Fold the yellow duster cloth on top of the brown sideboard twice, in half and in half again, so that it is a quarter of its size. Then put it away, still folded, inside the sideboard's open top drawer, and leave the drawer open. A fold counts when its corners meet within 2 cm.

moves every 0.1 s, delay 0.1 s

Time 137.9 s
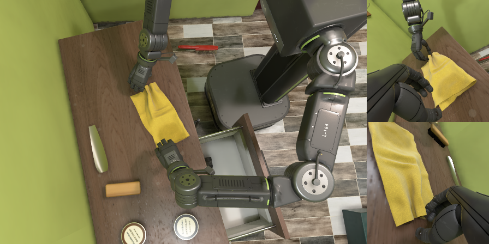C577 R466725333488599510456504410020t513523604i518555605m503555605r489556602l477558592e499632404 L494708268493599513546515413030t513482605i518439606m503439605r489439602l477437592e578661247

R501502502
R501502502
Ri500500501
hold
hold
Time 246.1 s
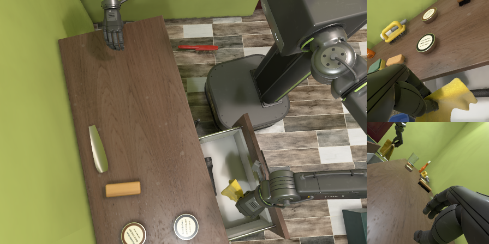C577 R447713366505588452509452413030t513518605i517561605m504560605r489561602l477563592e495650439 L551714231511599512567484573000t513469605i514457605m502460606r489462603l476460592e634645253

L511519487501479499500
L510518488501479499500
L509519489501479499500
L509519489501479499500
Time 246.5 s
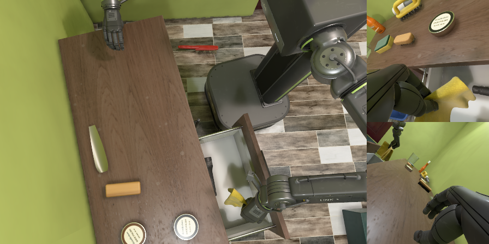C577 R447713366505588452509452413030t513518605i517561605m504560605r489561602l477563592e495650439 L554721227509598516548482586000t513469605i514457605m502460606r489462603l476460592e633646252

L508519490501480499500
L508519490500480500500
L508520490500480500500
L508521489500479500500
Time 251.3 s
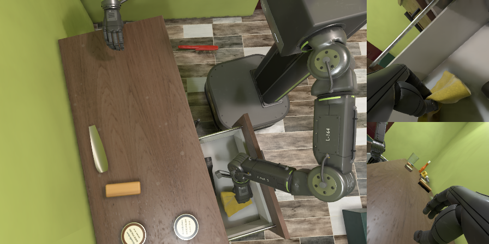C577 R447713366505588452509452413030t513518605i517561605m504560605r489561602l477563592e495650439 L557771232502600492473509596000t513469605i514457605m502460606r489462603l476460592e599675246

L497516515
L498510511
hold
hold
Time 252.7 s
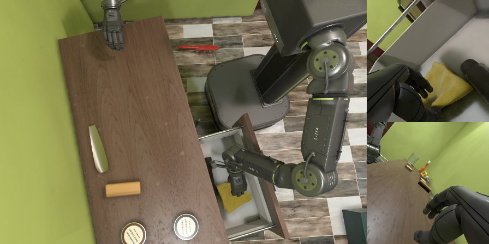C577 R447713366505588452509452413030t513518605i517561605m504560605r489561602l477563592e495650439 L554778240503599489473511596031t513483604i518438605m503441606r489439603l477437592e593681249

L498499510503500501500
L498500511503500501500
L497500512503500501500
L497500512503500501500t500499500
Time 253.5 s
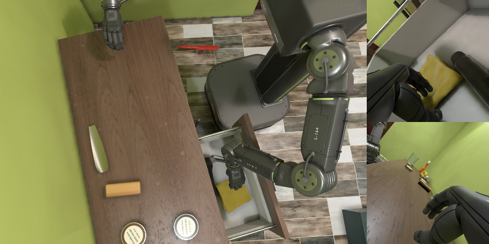C577 R447713366505588452509452413030t513518605i517561605m504560605r489561602l477563592e495650439 L552777248501600497473503596032t513483604i517438606m504438606r489438602l477437592e593681249

L500479503503500501500
L501473499503500501500
L503468493503500501500
L504467489503500501500
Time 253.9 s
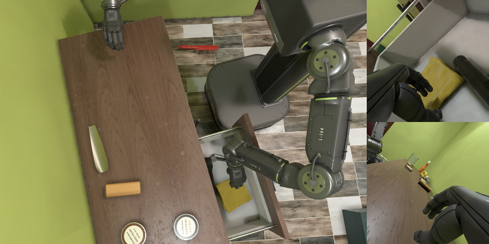C577 R447713366505588452509452413030t513518605i517561605m504560605r489561602l477563592e495650439 L552771249500600501473499596032t513483604i517438606m504438606r489438602l477437592e596677247

L503476491
hold
hold
hold
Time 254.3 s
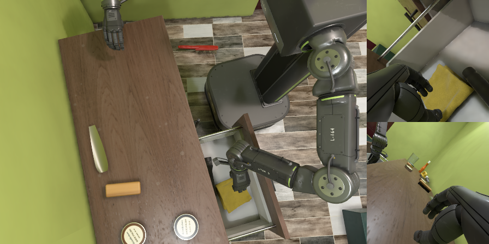C577 R447712366505588452509452413030t513518605i517561605m504560605r489561602l477563592e495650439 L553762246499600503473496596032t513483604i517438606m504438606r489438602l477437592e602671246

L502505489498500502500t500498500i500502499m500502499r500502500l500501499
L502511476496500504500t500495499i500504499l500502499
L500518463494500505500t500499500i500502500l500501500
L496521457493500506500t500496500i500502500m500501500e492506501
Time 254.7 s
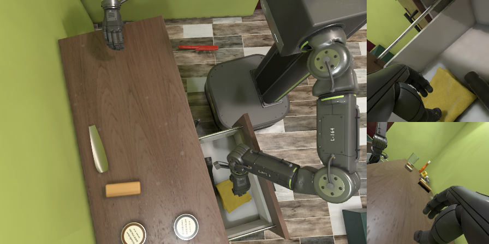C577 R447713366505588452509452413030t513518605i517561605m504560605r489561602l477563592e495650439 L553765240496600501473498596027t513480604i517441605m504440605r489440602l477438591e602671246

L491523454493500507500t500501500i500499500
L487522455493500507500
L485519462494500506500
L485515470495500505500
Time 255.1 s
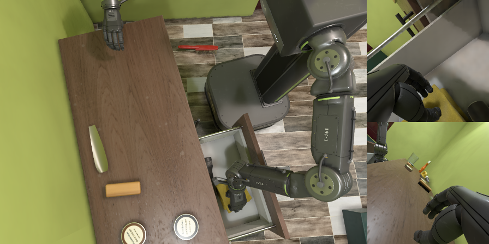C577 R447713366505588452509452413030t513518605i517561605m504560605r489561602l477563592e495650439 L549774224489599493473504596027t513480604i517440605m504441605r489440602l477438592e599674246

L487509481
L491505490
L496502497
hold
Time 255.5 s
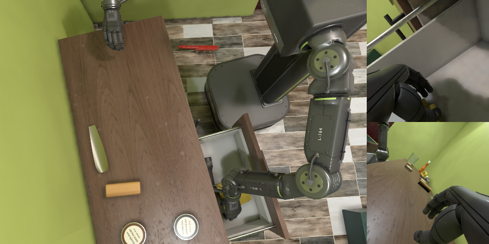C577 R447713366505588452509452413030t513518605i517561605m504560605r489561602l477563592e495650439 L545777217485598490473506596028t513481604i517440605m504441605r489440602l477438592e594679248

hold
hold
L500503501501497501500
L500507501502494501500
L500509501502494501500
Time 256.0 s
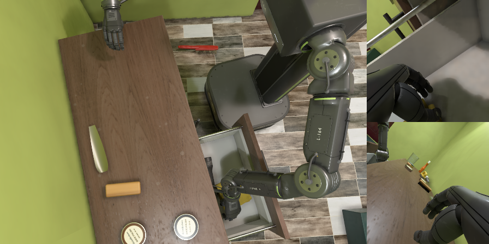C577 R447713366505588452509452413030t513518605i517561605m504560605r489561602l477563592e495650439 L545778217485598490471505596028t513481604i517440605m504441605r489440602l477438592e594679248

L500508501
hold
hold
hold
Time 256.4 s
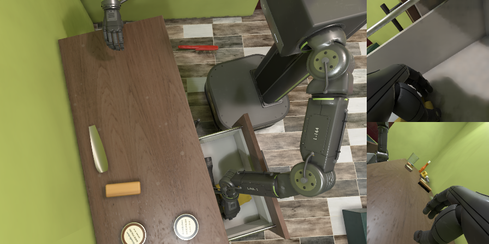C577 R447713366505588452509452413030t513518605i517561605m504560605r489561602l477563592e495650439 L545781217485598491467504594028t513481604i517440605m504441605r489440602l477438592e592681249

hold
L500500500
hold
L501500501
L501500501
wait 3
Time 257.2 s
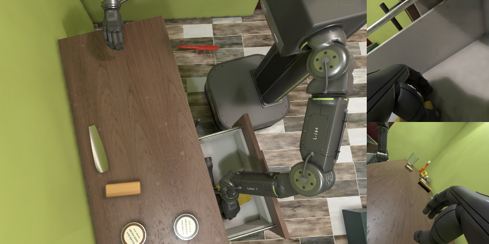C577 R447713366505588452509452413030t513518605i517561605m504560605r489561602l477563592e495650439 L545781217485598491467504594028t513481604i517440605m504441605r489440602l477438592e592682249

L500500501
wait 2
L501500500
hold
L500501500
hold
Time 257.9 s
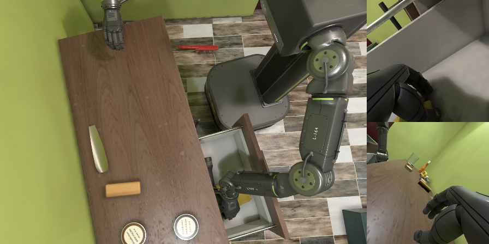C577 R447713366505588452509452413030t513518605i517561605m504560605r489561602l477563592e495650439 L544782217485598491467504594028t513481604i517440605m504441605r489440602l477438592e592682249

hold
L501500501
hold
hold
Lr500499500
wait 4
L500500500r501500501
hold
hold
Lr500499501
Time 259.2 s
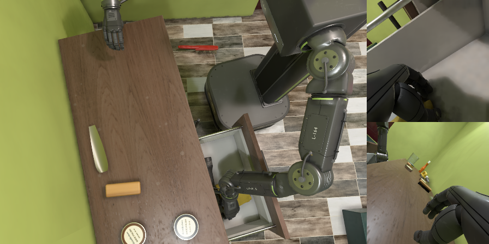C577 R447713366505588452509452413030t513518605i517561605m504560605r489561602l477563592e495650439 L544782217485598491467504594028t513481604i517440605m504441605r490440602l477438592e591682249

hold
Lr499499500
hold
Lr499498500
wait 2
L501500501499500502500
L501500501498500504500
L502500501497500504500
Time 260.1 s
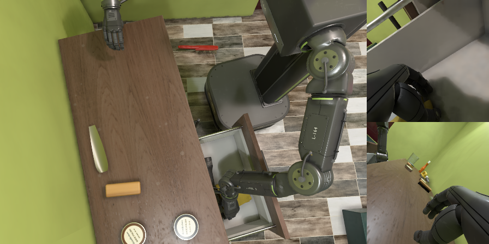C577 R447713366505588452509452413030t513518605i517561605m504560605r489561602l477563592e495650439 L544782217483598490467504594028t513481604i517440605m504441605r489440602l477438592e591683249

L501500501498500503500
Lr500499501
hold
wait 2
L500501500500504501500r500503500l500504500
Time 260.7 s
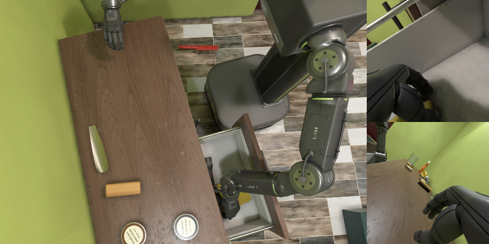C577 R447713366505588452509452413030t513518605i517561605m504560605r489561602l477563592e495650439 L544782217481597488467505594028t513481604i517440605m504441605r489440602l477438592e592683249

L499501501500510501500t500495500i500502500m500501500r500505500l500506500
L498500501500516500500t500499500i500501500m500502500r500502500l500501500
L497500502500519500500t500499500m500501500r500503500l500503500
L497500502499520500500t500495499i500503500m500502500r500503500
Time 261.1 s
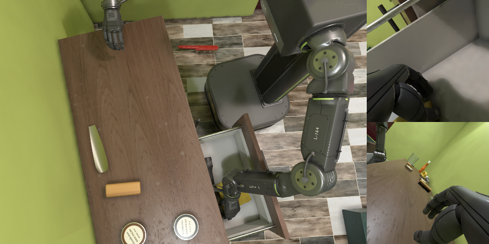C577 R447713366505588452509452413030t513518605i517561605m504560605r489561602l477563592e495650439 L544782217480597490479506598024t513478604i517441605m504442605r489444602l477442592e594682249

L497500502499521501500t501489497i500506499m500503499l500503500
L498500502500518501500t501487497i500507499m500504499
L499499502t501490497i500506498m500504499r500501501l500502500
Li500504499r500502501l500503500
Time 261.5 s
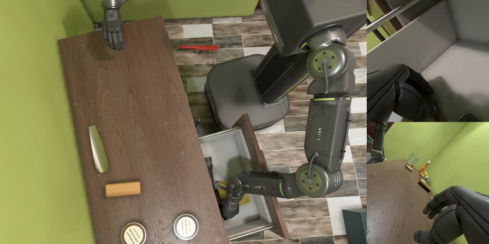C577 R447713366505588452509452413030t513518605i517561605m504560605r489561602l477563592e495650439 L543782218478597494502506600009t514468601i517448604m504445604r490447601l477445592e597680248

Lt500497500m500503500l500503500
L500499501500500500500t498512504i500495502m500498501r500496500l500497500
Lr500495500
Lr500494500
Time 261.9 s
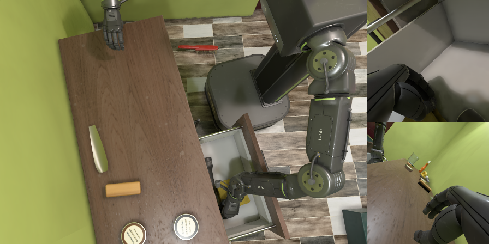C577 R447713366505588452509452413030t513518605i517561605m504560605r489561602l477563592e495650439 L543782218478597495504506600006t514466602i517449604m504448604r490448602l477447592e597680248

Lt500504501r500496500
L501499500
hold
hold
